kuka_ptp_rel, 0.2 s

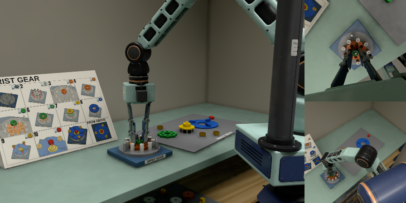R joints -52 35 5 102 -4 43 51, 308 413 68, 0 0 -100, 15 -99 0, 25. Torso joints 381. Base. Camera -691 492 386, 97 -12 -19, -12 -99 0

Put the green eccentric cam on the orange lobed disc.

PTP_REL {A1 0.55, A2 0.19, A3 0.49, A4 -0.13, A5 0.06, A6 0.11, A7 -1.20}
GRIP(19.1)
